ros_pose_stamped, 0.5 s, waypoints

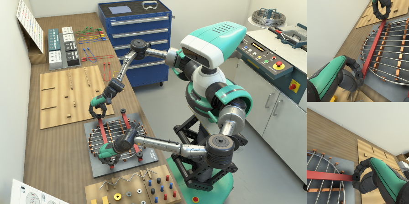R 598 -148 63, 1 1 -100, 90 -43 0, 22, tips 15 29 124, 24 66 125, 6 66 125, -10 42 56, -22 42 51. L 605 172 66, 0 1 -100, -77 64 1, 21, tips 16 -30 124, 24 -65 124, 6 -66 125, -10 -43 56, -22 -41 51. Base. Camera 689 890 965, -28 -73 -63, -94 35 1
right_pose: {position: {x: 0.5975, y: -0.1479, z: 0.0631}, orientation: {x: -0.846, y: -0.534, z: -0.007, w: 0.003}}
right_gripper: {position: 0.0217}
right_thumb: {thumb_x: 0.0150, thumb_y: 0.0292, thumb_z: 0.1240}
right_index: {index_x: 0.0243, index_y: 0.0661, index_z: 0.1248}
right_middle: {middle_x: 0.0063, middle_y: 0.0657, middle_z: 0.1247}
right_ring: {ring_x: -0.0100, ring_y: 0.0423, ring_z: 0.0559}
right_little: {little_x: -0.0218, little_y: 0.0416, little_z: 0.0511}
left_pose: {position: {x: 0.6053, y: 0.1718, z: 0.0656}, orientation: {x: -0.425, y: 0.905, z: 0.004, w: 0.000}}
left_gripper: {position: 0.0208}
left_thumb: {thumb_x: 0.0164, thumb_y: -0.0298, thumb_z: 0.1235}
left_index: {index_x: 0.0237, index_y: -0.0647, index_z: 0.1244}
left_middle: {middle_x: 0.0056, middle_y: -0.0664, middle_z: 0.1252}
left_ring: {ring_x: -0.0101, ring_y: -0.0428, ring_z: 0.0558}
left_little: {little_x: -0.0217, little_y: -0.0414, little_z: 0.0509}
base: {forward: 0.0000, left: 0.0000, turn_left: 0.000}

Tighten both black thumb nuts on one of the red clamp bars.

right_pose: {position: {x: 0.5978, y: -0.1482, z: 0.0628}, orientation: {x: -0.997, y: -0.076, z: -0.006, w: 0.002}}
right_gripper: {position: 0.0069}
right_thumb: {thumb_x: 0.0159, thumb_y: 0.0361, thumb_z: 0.1221}
right_index: {index_x: 0.0233, index_y: 0.0631, index_z: 0.1238}
right_middle: {middle_x: 0.0063, middle_y: 0.0637, middle_z: 0.1237}
right_ring: {ring_x: -0.0100, ring_y: 0.0429, ring_z: 0.0555}
right_little: {little_x: -0.0212, little_y: 0.0407, little_z: 0.0516}
left_pose: {position: {x: 0.6063, y: 0.1729, z: 0.0662}, orientation: {x: 0.046, y: 0.999, z: 0.001, w: 0.002}}
left_gripper: {position: 0.0060}
left_thumb: {thumb_x: 0.0141, thumb_y: -0.0344, thumb_z: 0.1227}
left_index: {index_x: 0.0237, index_y: -0.0626, index_z: 0.1244}
left_middle: {middle_x: 0.0056, middle_y: -0.0623, middle_z: 0.1242}
left_ring: {ring_x: -0.0101, ring_y: -0.0435, ring_z: 0.0555}
left_little: {little_x: -0.0210, little_y: -0.0404, little_z: 0.0518}
base: {forward: 0.0001, left: 0.0001, turn_left: -0.001}
